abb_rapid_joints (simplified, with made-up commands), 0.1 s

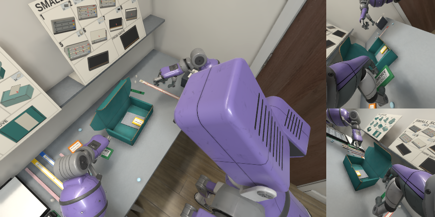R joints 58 48 4 109 80 -79 -21, 532 -265 980, 25 23 -94, 69 64 34, 30, tips 16 16 107, 16 77 107, 6 43 74, -10 40 66. L joints 83 35 -30 97 73 -88 -47, 574 142 937, 28 5 -96, -15 99 1, 24, tips 16 -20 107, 16 -74 107, 6 -45 63, -10 -43 56. Torso joints 357. Base. Camera 228 208 1620, 30 -47 -83, -84 -54 0
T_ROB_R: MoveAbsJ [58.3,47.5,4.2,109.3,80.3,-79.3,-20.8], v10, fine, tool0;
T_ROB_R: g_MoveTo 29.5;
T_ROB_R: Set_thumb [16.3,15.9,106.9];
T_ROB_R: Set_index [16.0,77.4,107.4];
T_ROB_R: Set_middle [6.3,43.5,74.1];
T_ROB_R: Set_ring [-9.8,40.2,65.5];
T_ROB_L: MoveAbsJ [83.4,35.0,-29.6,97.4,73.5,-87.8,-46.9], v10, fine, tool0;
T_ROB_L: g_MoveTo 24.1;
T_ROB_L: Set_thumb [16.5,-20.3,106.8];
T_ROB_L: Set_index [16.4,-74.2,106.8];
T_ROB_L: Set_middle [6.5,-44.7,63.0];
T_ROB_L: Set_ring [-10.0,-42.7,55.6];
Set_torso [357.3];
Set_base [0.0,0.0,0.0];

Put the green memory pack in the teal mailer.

T_ROB_R: MoveAbsJ [58.3,47.6,4.1,109.2,80.3,-79.3,-20.8], v10, fine, tool0;
T_ROB_R: Set_thumb [15.9,16.4,106.9];
T_ROB_R: Set_middle [6.3,43.5,74.3];
T_ROB_R: Set_ring [-9.8,40.6,65.6];
T_ROB_L: MoveAbsJ [83.6,32.6,-31.9,103.9,71.4,-88.7,-38.7], v300, fine, tool0;
T_ROB_L: g_MoveTo 8.9;
T_ROB_L: Set_thumb [17.1,-29.2,104.4];
T_ROB_L: Set_index [17.3,-66.5,105.1];
T_ROB_L: Set_middle [6.5,-44.2,63.2];
T_ROB_L: Set_ring [-10.0,-42.3,55.9];
Set_base [0.0,0.1,0.0];
